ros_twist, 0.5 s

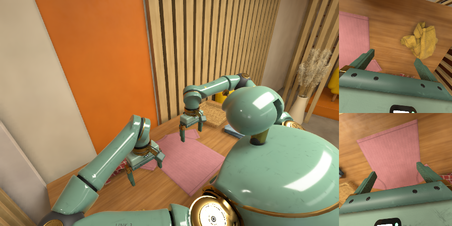R 451 -49 989, 0 0 -100, 0 100 0, 110. L 401 245 987, 0 0 -100, 0 100 0, 110. Base. Camera 10 405 1477, 70 -51 -50, -62 -78 -6

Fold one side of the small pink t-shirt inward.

right_twist: {linear: {x: 0.000, y: 0.000, z: 0.000}, angular: {x: 0.00, y: 0.00, z: 0.00}}
right_gripper: {position: 0.110}
left_twist: {linear: {x: 0.000, y: 0.000, z: 0.000}, angular: {x: 0.00, y: 0.00, z: 0.00}}
left_gripper: {position: 0.110}
cmd_vel: {linear: {x: -0.002, y: -0.187}, angular: {z: 0.095}}
